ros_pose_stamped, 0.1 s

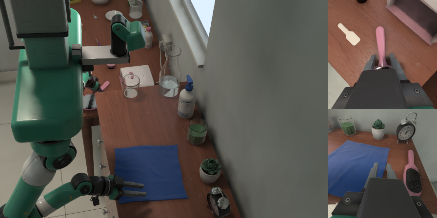R 268 -140 1021, 86 13 -50, 15 -99 0, 25. L 128 624 775, 27 38 -88, 82 -58 0, 42. Base. Camera 141 -1002 2420, 14 66 -74, 99 -14 7
right_pose: {position: {x: 0.2684, y: -0.1399, z: 1.0207}, orientation: {x: -0.863, y: -0.066, z: -0.499, w: 0.039}}
right_gripper: {position: 0.0250}
left_pose: {position: {x: 0.1280, y: 0.6241, z: 0.7746}, orientation: {x: -0.861, y: -0.447, z: -0.215, w: 0.111}}
left_gripper: {position: 0.0417}
base: {forward: 0.0000, left: 0.0000, turn_left: 0.000}

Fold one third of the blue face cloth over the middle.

right_pose: {position: {x: 0.2684, y: -0.1399, z: 1.0206}, orientation: {x: -0.863, y: -0.066, z: -0.499, w: 0.039}}
left_pose: {position: {x: 0.1280, y: 0.6241, z: 0.7787}, orientation: {x: -0.861, y: -0.447, z: -0.215, w: 0.112}}
base: {forward: -0.0001, left: 0.0001, turn_left: 0.000}
